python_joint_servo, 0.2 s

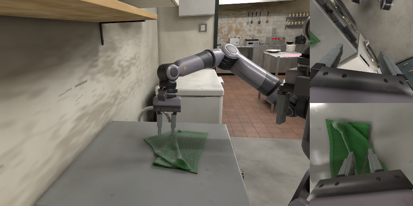R joints -30 131 16 76 -42 72 -54, 489 -460 91, 18 14 -97, 78 -63 5, 36. L joints 136 -12 -105 52 -41 101 -118, 397 -69 220, 0 0 -100, 0 100 0, 94. Torso joints 227. Camera 932 121 434, -54 -79 -31, -82 58 -4
right.servo_j([-0.517, 2.291, 0.285, 1.318, -0.737, 1.258, -0.938])
right.gripper.move(0.036)
left.servo_j([2.369, -0.202, -1.829, 0.901, -0.707, 1.758, -2.059])
left.gripper.move(0.094)
torso.move(0.227)

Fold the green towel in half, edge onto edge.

right.servo_j([-0.485, 2.252, 0.204, 1.253, -0.743, 1.212, -0.774])
